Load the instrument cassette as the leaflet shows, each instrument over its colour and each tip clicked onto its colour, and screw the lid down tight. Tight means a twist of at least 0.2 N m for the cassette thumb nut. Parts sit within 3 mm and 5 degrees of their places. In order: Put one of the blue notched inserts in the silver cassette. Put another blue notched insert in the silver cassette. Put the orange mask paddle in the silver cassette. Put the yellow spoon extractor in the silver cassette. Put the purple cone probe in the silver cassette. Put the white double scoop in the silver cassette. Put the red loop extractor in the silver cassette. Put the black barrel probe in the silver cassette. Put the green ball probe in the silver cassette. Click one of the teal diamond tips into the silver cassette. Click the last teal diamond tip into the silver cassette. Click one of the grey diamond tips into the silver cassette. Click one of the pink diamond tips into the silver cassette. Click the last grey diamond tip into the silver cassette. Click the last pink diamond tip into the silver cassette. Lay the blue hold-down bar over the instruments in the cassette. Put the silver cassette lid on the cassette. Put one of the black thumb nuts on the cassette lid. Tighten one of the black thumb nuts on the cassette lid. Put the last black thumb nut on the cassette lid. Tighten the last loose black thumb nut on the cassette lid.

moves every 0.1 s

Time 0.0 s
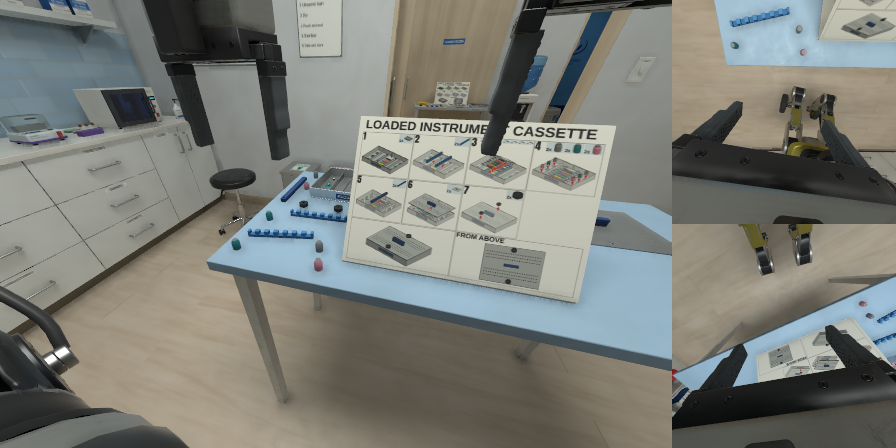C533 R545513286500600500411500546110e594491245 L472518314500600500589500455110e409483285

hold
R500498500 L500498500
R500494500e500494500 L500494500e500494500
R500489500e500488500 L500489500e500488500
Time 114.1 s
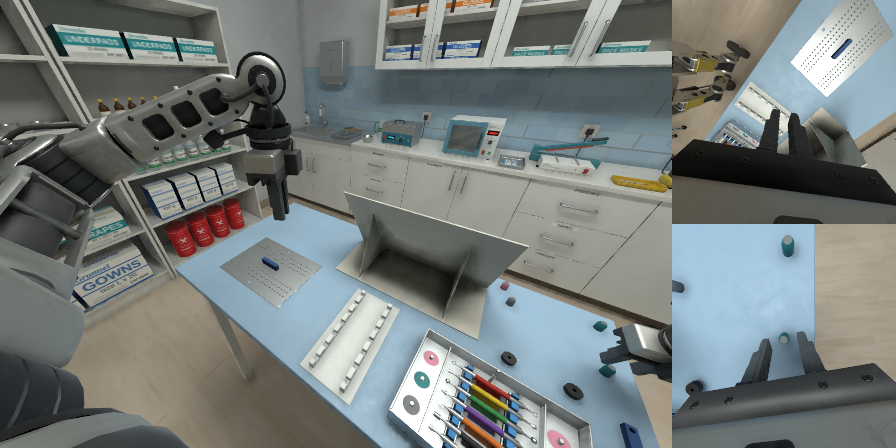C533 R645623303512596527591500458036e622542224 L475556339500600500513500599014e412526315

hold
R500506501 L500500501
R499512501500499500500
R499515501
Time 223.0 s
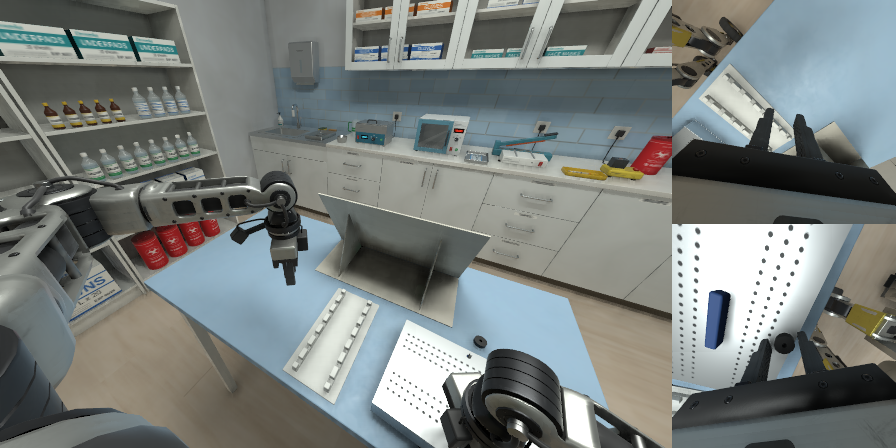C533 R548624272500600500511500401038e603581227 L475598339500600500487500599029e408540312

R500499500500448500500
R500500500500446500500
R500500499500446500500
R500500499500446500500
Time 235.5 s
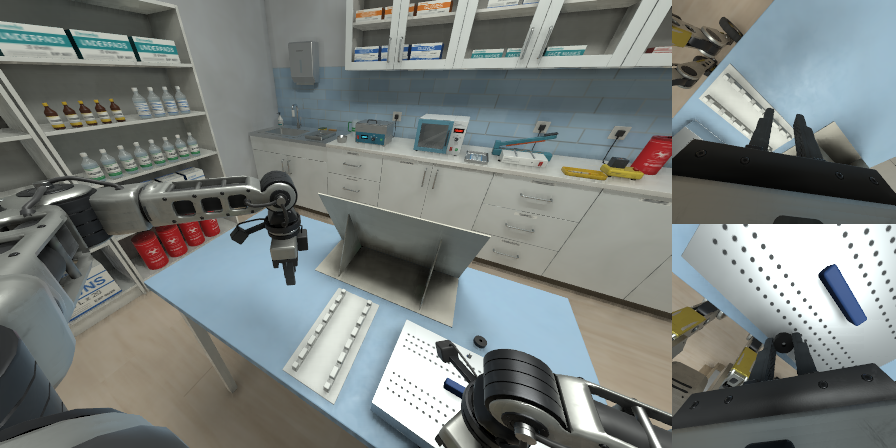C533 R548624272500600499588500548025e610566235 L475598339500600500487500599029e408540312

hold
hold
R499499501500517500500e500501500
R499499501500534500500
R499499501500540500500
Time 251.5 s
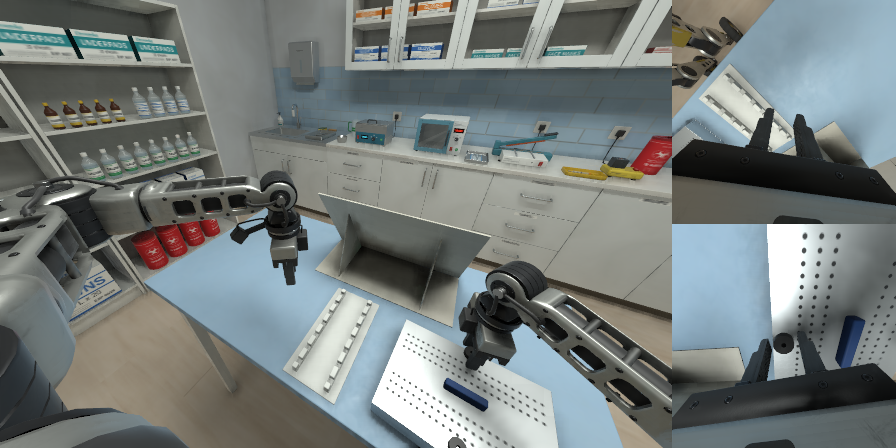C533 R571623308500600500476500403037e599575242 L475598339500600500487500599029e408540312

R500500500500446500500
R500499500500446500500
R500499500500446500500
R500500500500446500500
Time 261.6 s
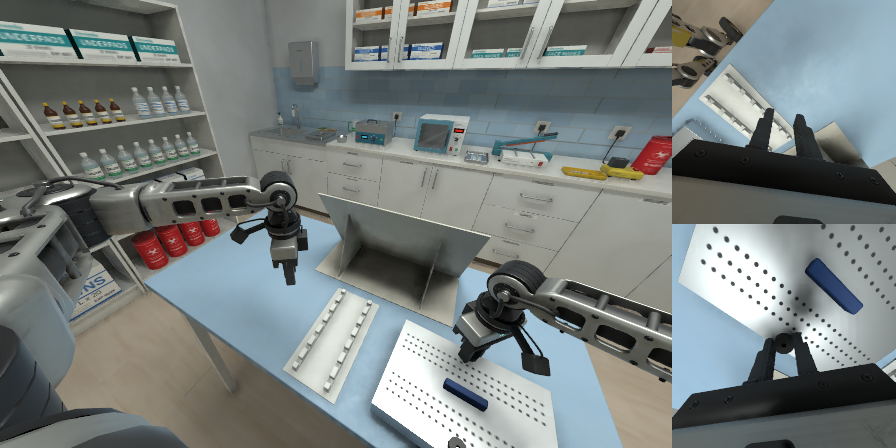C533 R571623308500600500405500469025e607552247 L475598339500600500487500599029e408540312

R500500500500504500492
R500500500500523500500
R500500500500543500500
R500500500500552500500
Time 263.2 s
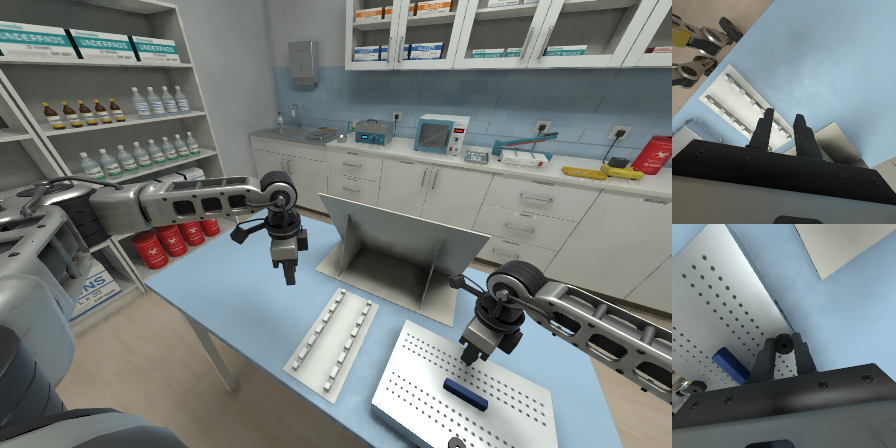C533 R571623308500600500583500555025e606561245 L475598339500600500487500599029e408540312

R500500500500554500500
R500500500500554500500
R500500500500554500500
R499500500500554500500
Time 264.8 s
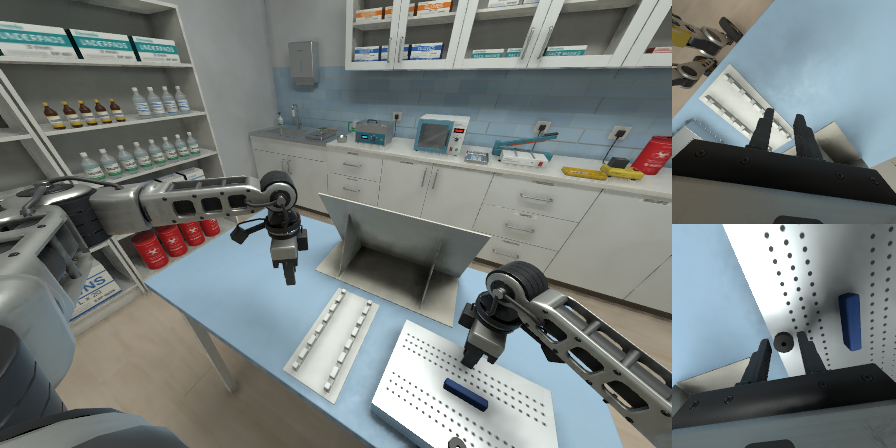C533 R571623308500600500438500422038e598576241 L475598339500600500487500599029e408540312

R500501500499496500500
R500500500500477500500
R500500500500457500500
R501500499500448500500
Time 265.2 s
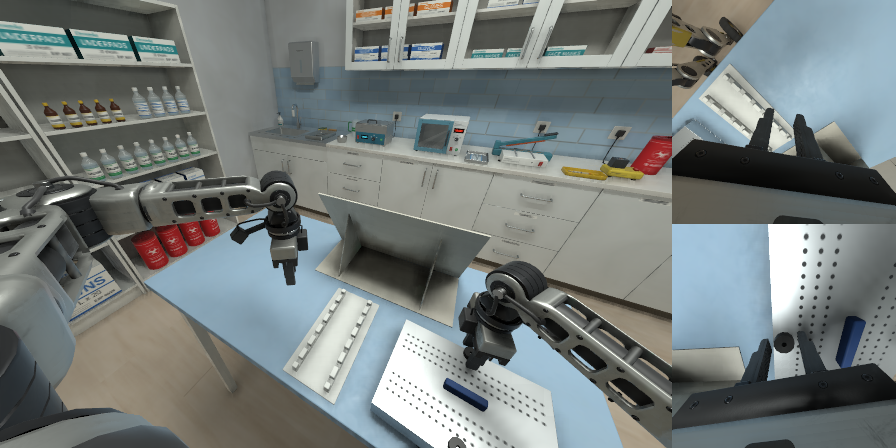C533 R571623308500600500476500403038e600574242 L475598339500600500487500599029e408540312

R500500500500446500500
R500500500500446500500
R500500500500446500500
R500500500500446500500
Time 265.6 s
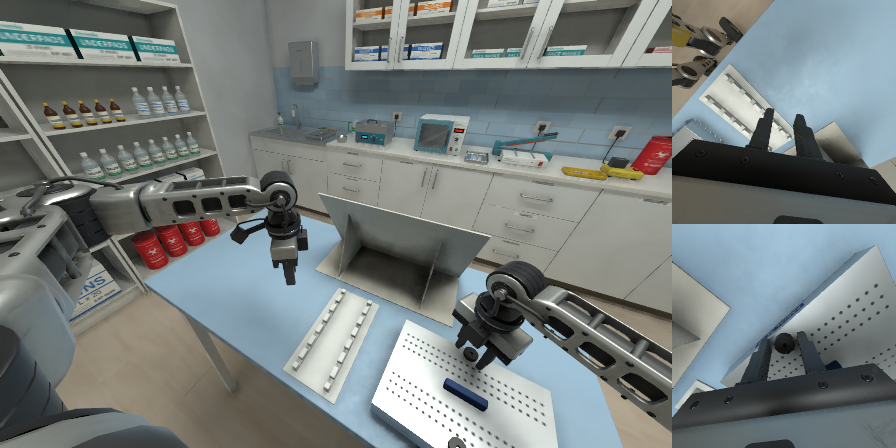C533 R571623308500600500554500416038e603570243 L475598339500600500487500599029e408540312

R500500500500446500500
R500499500500446500500
R500500500500446500500
R500500500500446500500
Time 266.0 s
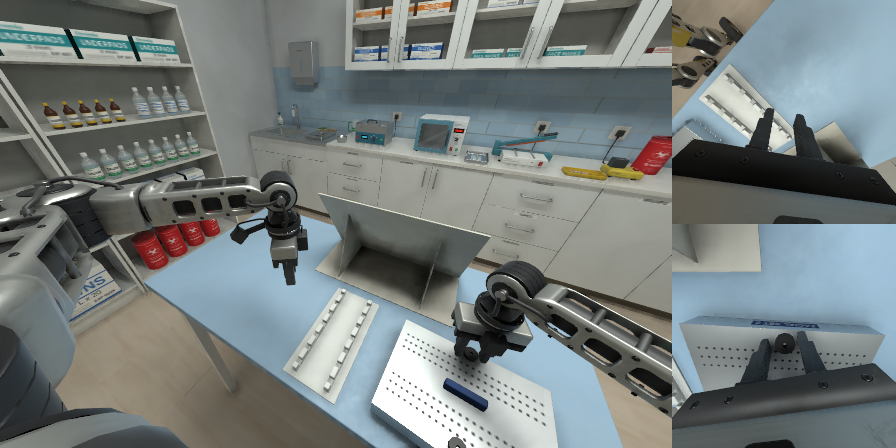C533 R571623308500600500598500482038e604565244 L475598339500600500487500599029e408540312

R500500500500446500500
R500500500500446500500
R500500500500446500500
R500500500500446500500
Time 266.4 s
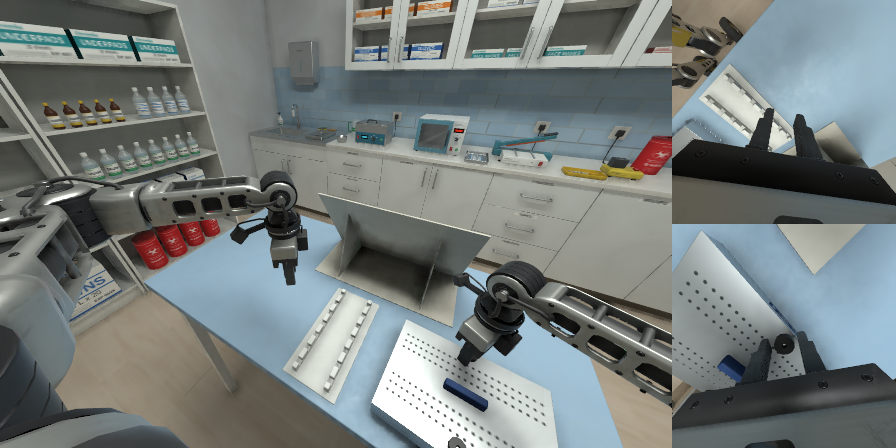C533 R571623308500600500581500559038e606562245 L475598339500600500487500599029e408540312

R500500500500446500500
R500500500500446500500
R500500500500446500500
R500499500500446500500
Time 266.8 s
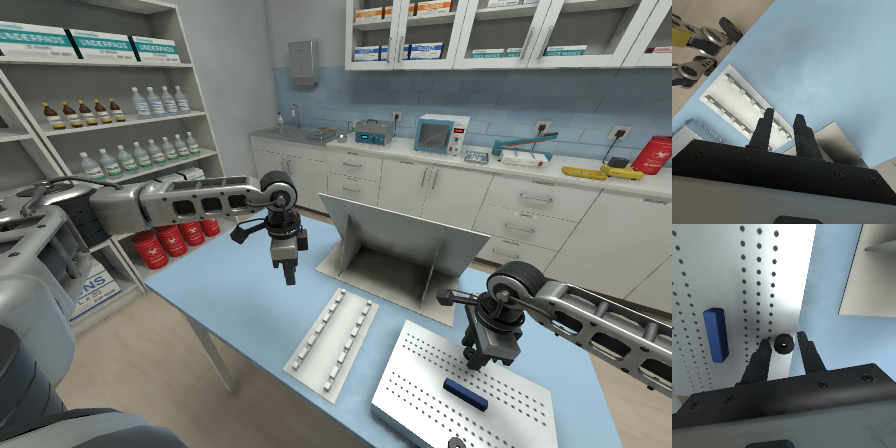C533 R571623308500600500512500599038e607559245 L475598339500600500487500599029e408540312

R500500500500446500500
R500500500499446500500
R500500500499446500500
R500500500500446500500
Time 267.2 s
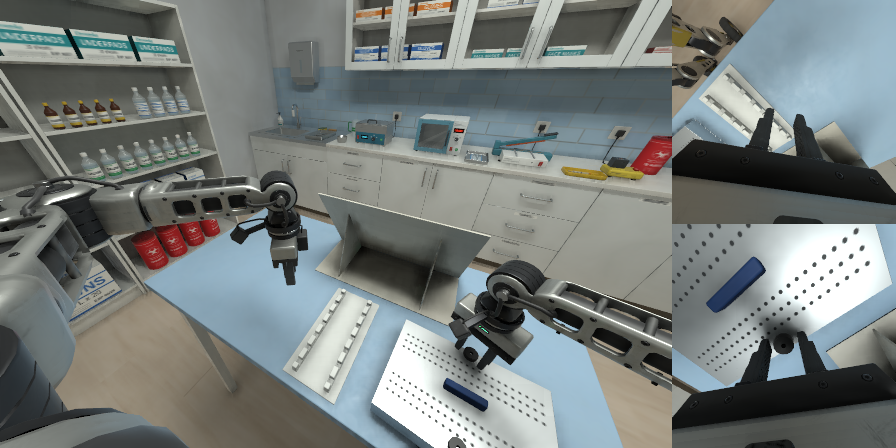C533 R571623308500600500436500577038e607556246 L475598339500600500487500599029e408540312

R500500500500446500500
R500500500500446500500
R500499501500446500500
R500500500500446500500
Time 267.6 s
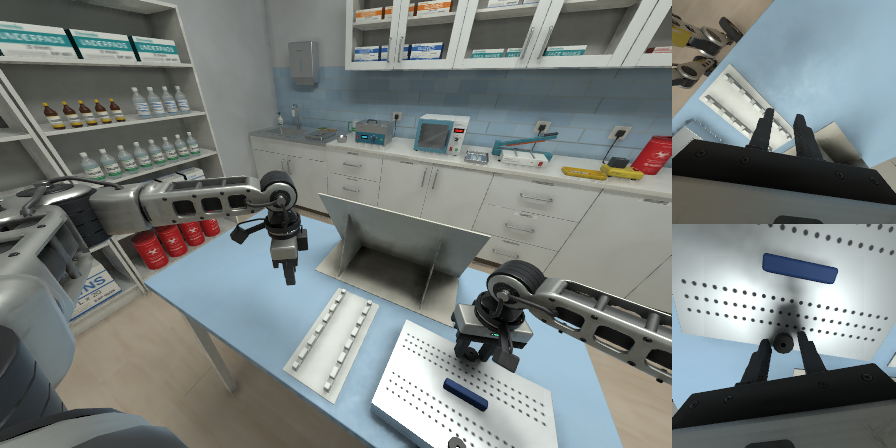C533 R571623308500600500400500507038e607553247 L475598339500600500487500599029e408540312

R500500500500449500500
R500500500500468500500
R500500500500489500500
hold
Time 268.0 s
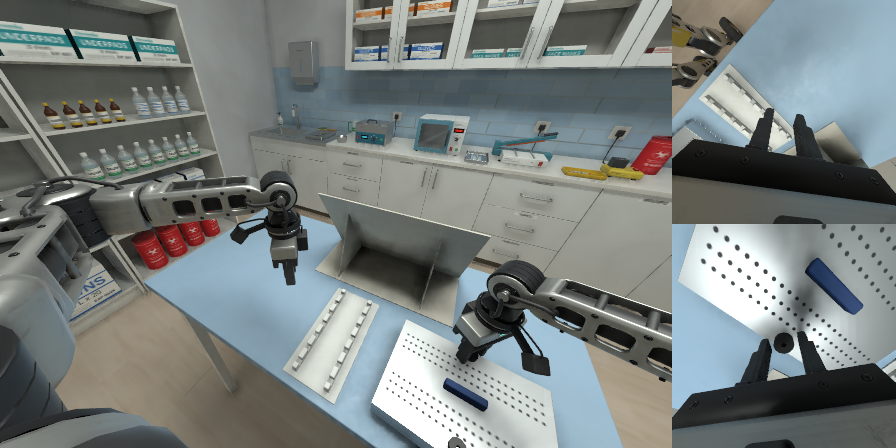C533 R571623308500600500405500468038e607552247 L475598339500600500487500599029e408540312

hold
R500500500500500500482
hold
hold
hold
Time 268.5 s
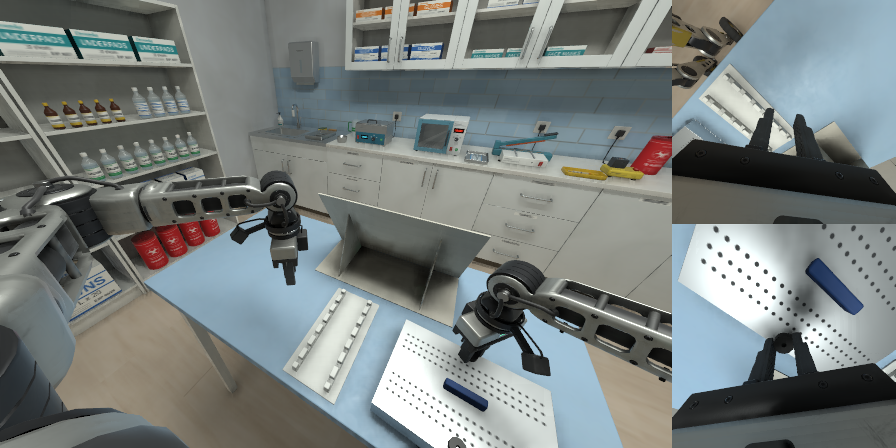C533 R571623308500600500405500468025e607552247 L475598339500600500487500599029e408540312

R500500500500512500493
R500500500500534500504
R500500500500549500500
R500500500500554500500
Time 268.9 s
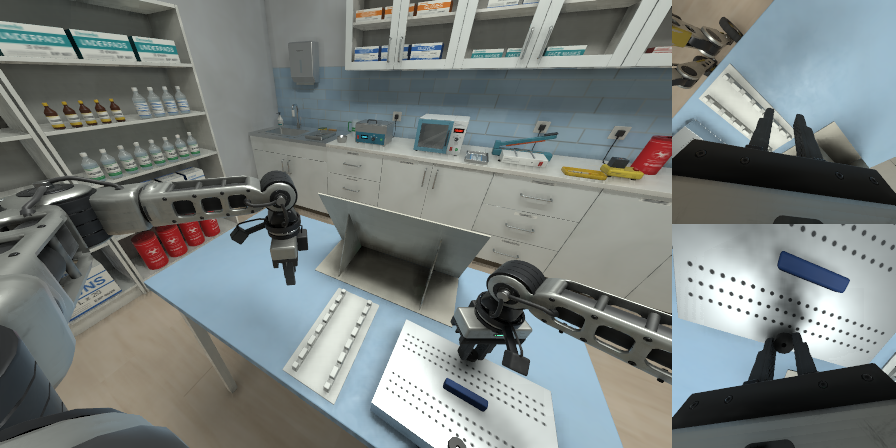C533 R571623308500600500401500511025e607553247 L475598339500600500487500599029e408540312

R499500500500554500500
R499500500500554500500
R499500500500554500500
R499500500500554500500
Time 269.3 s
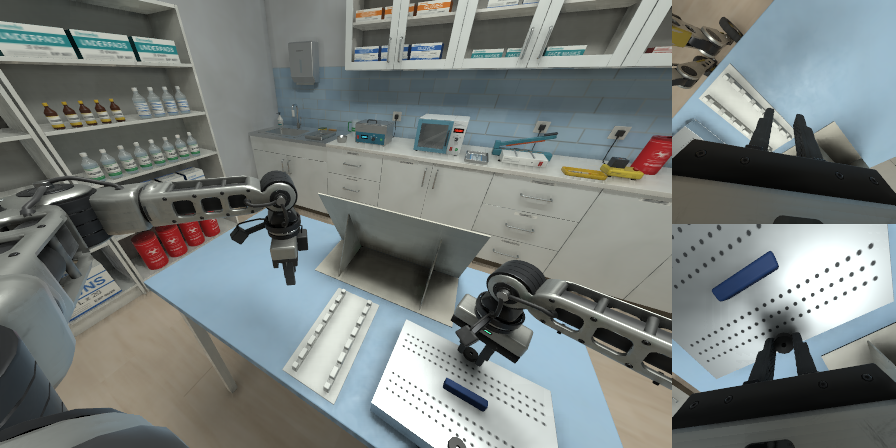C533 R571623308500600500440500580025e607556246 L475598339500600500487500599029e408540312

R499500500500554500500
R499500500500554500500
R499500500500554500500
R499500501500554500500
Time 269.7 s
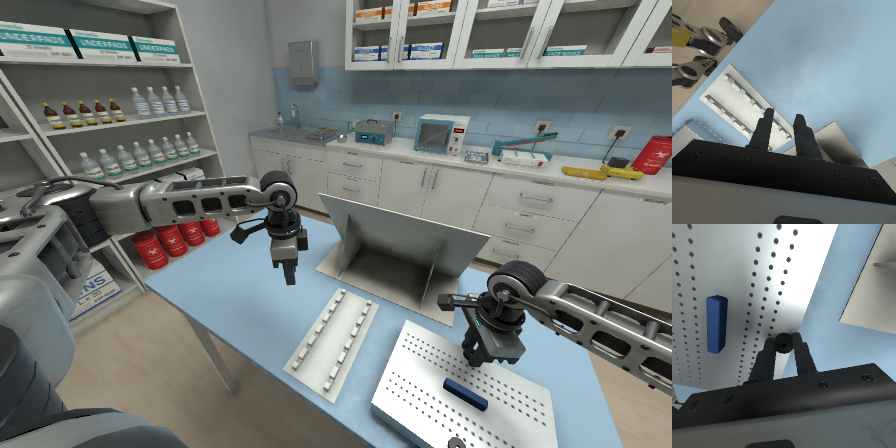C533 R571623308500600500517500599025e607558246 L475598339500600500487500599029e408540312

R499500501500554500500
R499500501500554500500
R499499501500554500500e497511497
R499499501500554500500
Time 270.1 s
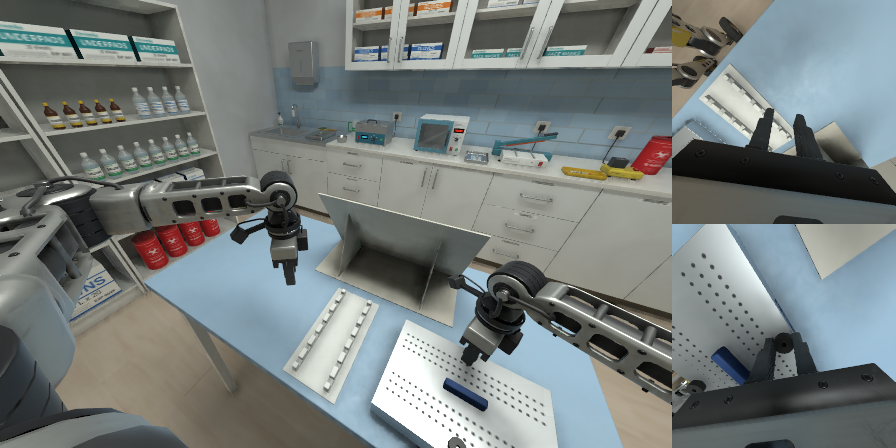C533 R571623307500600500583500555025e606562245 L475598339500600500487500599029e408540312

R499499501500554500500
R499499501500554500500
R499499501500554500500
R499499501501554500500
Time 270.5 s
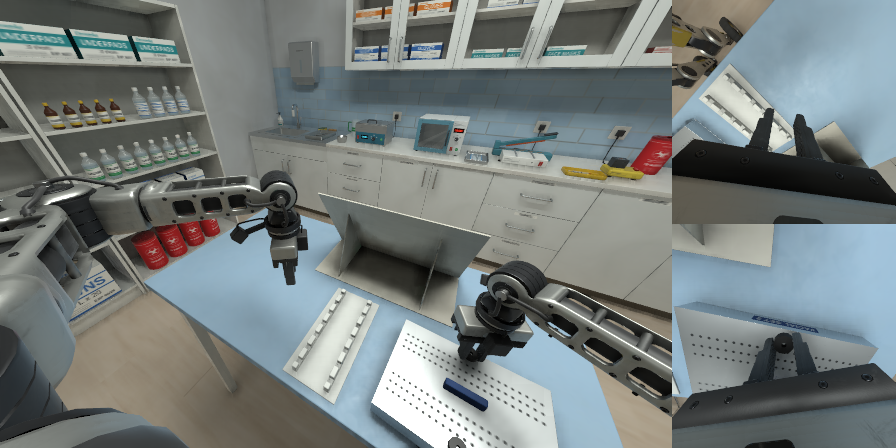C533 R571623307500600499597500478025e604566244 L475598339500600500487500599029e408540312

R500499501501554500500
R500499501500554500500
R500499501500555500500
R500499501500555500500
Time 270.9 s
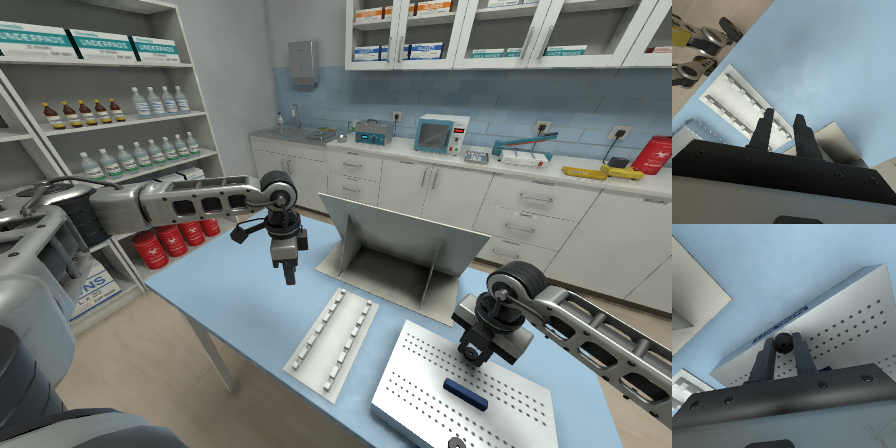C533 R571623307500600500550500414025e603570243 L475598339500600500487500599029e408540312

R500499501500554500500
R500499501500554500500
R500499501500554500500
R500499500500554500500
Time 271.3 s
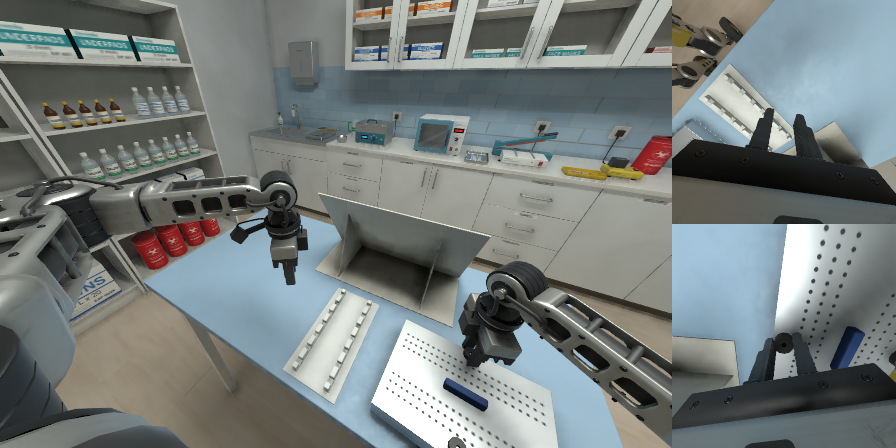C533 R571623308500600500472500404025e600574242 L475598339500600500487500599029e408540312

R500499500500542500515
R500499500500520500513
hold
hold
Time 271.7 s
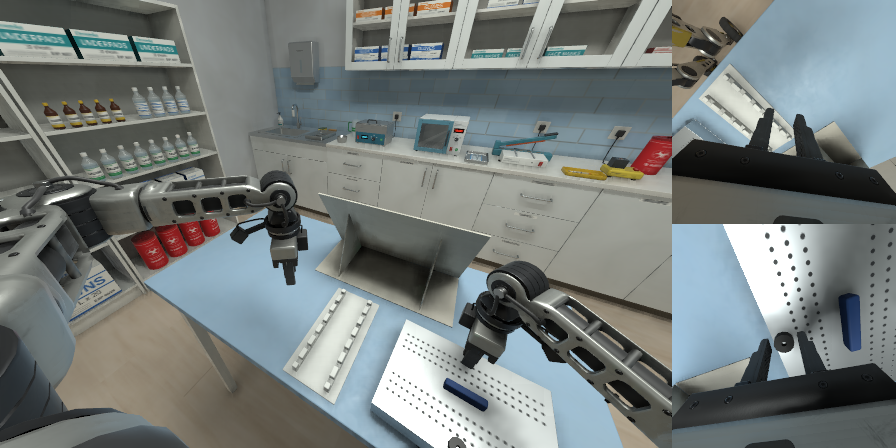C533 R571623308500600500438500422038e599576241 L475598339500600500487500599029e408540312

R500501500500488500500
R500500500500467500500
R500500500500451500500
R500500500500446500500
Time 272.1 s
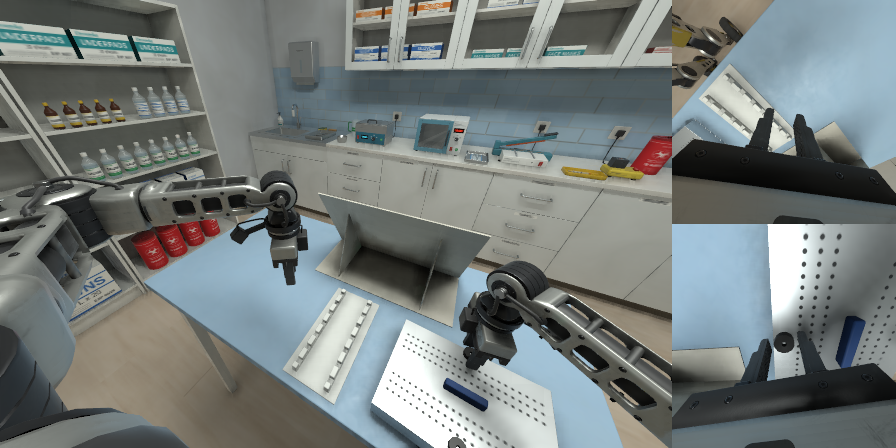C533 R571623308500600500476500403038e600573242 L475598339500600500487500599029e408540312

R500500500500446500500
R500500500500446500500
R500500500500446500500
R500500500500446500500
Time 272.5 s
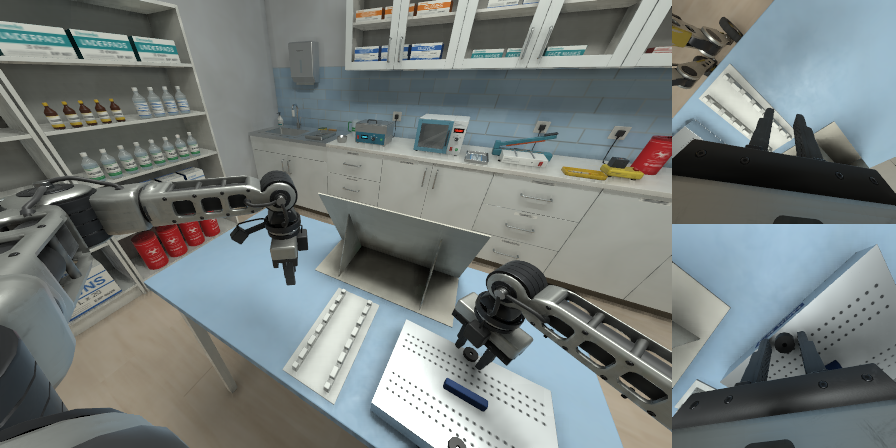C533 R571623308500600500554500416038e603569243 L475598339500600500487500599029e408540312

R500500500500446500500
R500500500500446500500
R500499500500446500500
R500500500500446500500
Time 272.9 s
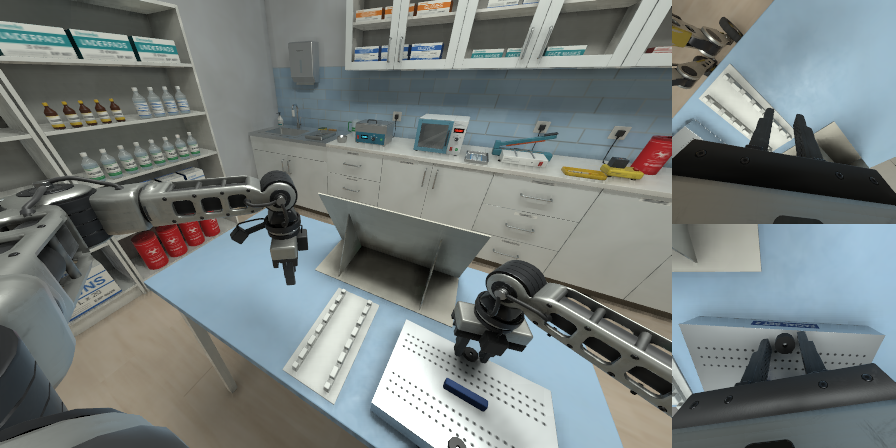C533 R571623308500600500598500482038e604565244 L475598339500600500487500599029e408540312

R500500500500446500500
R500500500500446500500
R500500500500446500500
R500500500500446501500
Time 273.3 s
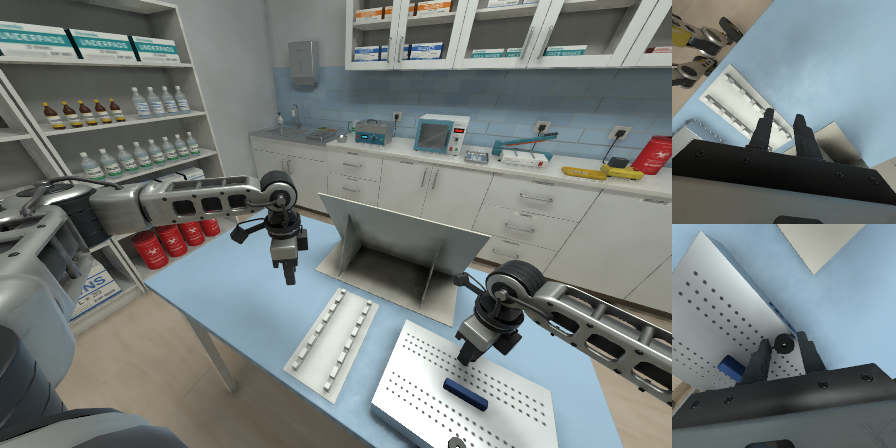C533 R571623308500600500581500559038e606561245 L475598339500600500487500599029e408540312

R500500500500446500500
R500500500500446500500
R500499500500446500500
R501500500500446500500
